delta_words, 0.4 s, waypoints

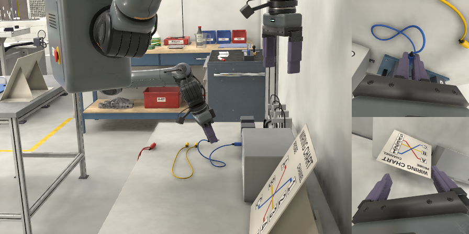R 246 190 1157, 0 100 0, -37 0 93, 94. L 119 566 1773, 37 93 9, -24 0 97, 13. Base. Camera 643, -1 26 97, 100 3 0

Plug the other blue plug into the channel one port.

R right 0 L right 26 down 17 near 132 cw 20 close 13 B500500500
